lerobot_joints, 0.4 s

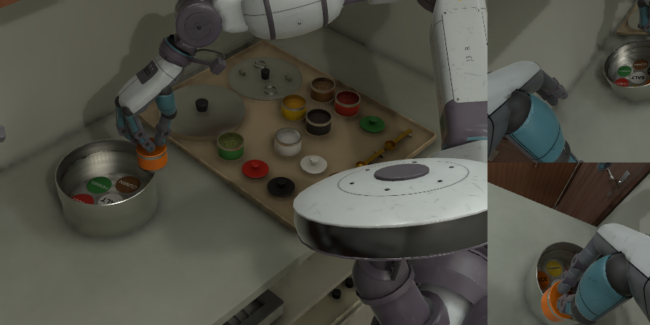R joints -4 126 42 108 127 -44 -20, 718 -224 165, -1 -1 -100, 58 81 -1, 3, tips 22 41 153, 31 61 154, 6 67 155. L joints 116 33 -43 94 76 -95 7, 806 106 264, 0 1 -100, -71 70 0, 119, tips 21 14 152, 30 -130 154, 6 -130 154. Torso joints 280. Base. Camera 22 596 1047, 38 -64 -66, -86 -51 0
{"right_j1.pos": -4.0, "right_j2.pos": 126.2, "right_j3.pos": 42.5, "right_j4.pos": 108.1, "right_j5.pos": 127.0, "right_j6.pos": -43.7, "right_j7.pos": -20.4, "right_grip.pos": 2, "right_thumb_x.pos": 22.1, "right_thumb_y.pos": 41.0, "right_thumb_z.pos": 152.9, "right_index_x.pos": 30.6, "right_index_y.pos": 61.4, "right_index_z.pos": 154.0, "right_middle_x.pos": 5.5, "right_middle_y.pos": 66.7, "right_middle_z.pos": 154.7, "left_j1.pos": 115.7, "left_j2.pos": 32.7, "left_j3.pos": -42.7, "left_j4.pos": 93.5, "left_j5.pos": 75.8, "left_j6.pos": -95.2, "left_j7.pos": 6.6, "left_grip.pos": 100, "left_thumb_x.pos": 21.4, "left_thumb_y.pos": 13.5, "left_thumb_z.pos": 151.9, "left_index_x.pos": 29.9, "left_index_y.pos": -129.6, "left_index_z.pos": 153.6, "left_middle_x.pos": 5.8, "left_middle_y.pos": -130.1, "left_middle_z.pos": 154.5, "t1.pos": 279.8, "forward.pos": 0.0, "left.pos": 0.0, "turn_left.pos": 0.0}

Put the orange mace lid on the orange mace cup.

{"right_j1.pos": -5.5, "right_j2.pos": 133.3, "right_j3.pos": 43.2, "right_j4.pos": 108.0, "right_j5.pos": 125.9, "right_j6.pos": -38.1, "right_j7.pos": -13.0, "right_grip.pos": 0, "right_thumb_x.pos": 22.6, "right_thumb_y.pos": 59.7, "right_thumb_z.pos": 147.0, "right_index_x.pos": 29.4, "right_index_y.pos": 52.1, "right_index_z.pos": 150.2, "right_middle_x.pos": 6.6, "right_middle_y.pos": 56.2, "right_middle_z.pos": 149.6, "left_j1.pos": 115.7, "left_j2.pos": 32.7, "left_j3.pos": -42.6, "left_j4.pos": 93.6, "left_j5.pos": 75.8, "left_j6.pos": -95.2, "left_j7.pos": 6.6, "left_grip.pos": 100, "left_thumb_x.pos": 21.4, "left_thumb_y.pos": 13.5, "left_thumb_z.pos": 151.9, "left_index_x.pos": 29.9, "left_index_y.pos": -129.6, "left_index_z.pos": 153.6, "left_middle_x.pos": 5.8, "left_middle_y.pos": -130.1, "left_middle_z.pos": 154.5, "t1.pos": 279.8, "forward.pos": 0.0, "left.pos": 0.0, "turn_left.pos": 0.0}
